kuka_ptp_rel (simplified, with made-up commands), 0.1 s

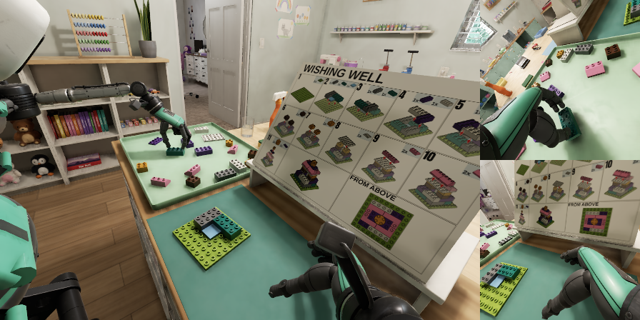R joints 91 108 -83 125 -51 32 -172, 463 -292 64, 0 70 -72, 100 0 0, 96, tips 15 -12 123, 21 106 124, 4 106 125, -13 107 122, -28 104 102. L joints 93 76 -72 101 99 -58 -21, 576 310 46, 0 1 -100, -74 67 0, 40, tips 15 -20 124, 25 -75 126, 6 -74 125, -10 -40 66, -21 -39 60. Torso joints 106. Camera 222 -382 393, 63 62 -48, 72 -70 4

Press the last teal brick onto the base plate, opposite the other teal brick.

L: PTP_REL {A1 -0.10, A2 0.04, A3 0.05, A4 -0.17, A5 0.24, A6 0.16, A7 -0.07}
L: GRIP(70.1)
L: SET_thumb({thumb_x 0.0, thumb_y 4.2, thumb_z 0.1})
L: SET_index({index_x -0.2, index_y -4.1, index_z 0.3})
L: SET_middle({middle_x 0.0, middle_y -4.8, middle_z 0.1})
